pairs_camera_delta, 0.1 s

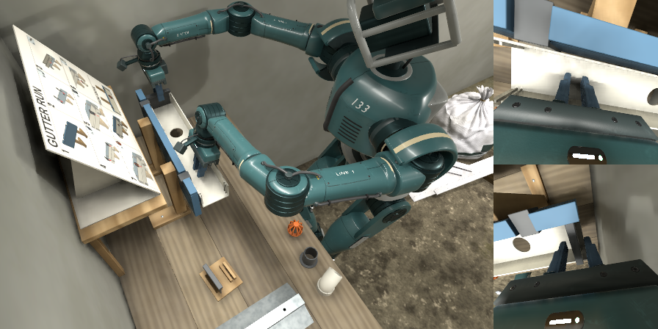R -295 -237 1168, 0 60 80, -48 -70 52, 32. L -142 15 1036, -24 67 70, -48 -71 51, 20. Base. Camera 1043, 0 -59 -80

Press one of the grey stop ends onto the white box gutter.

R: position x=+0 y=+1 z=+2 rotation rx=+0.1 ry=+0.2 rz=-0.1 | L: position x=+0 y=+4 z=+7 rotation rx=+0.1 ry=+0.5 rz=-0.1 grip=-1
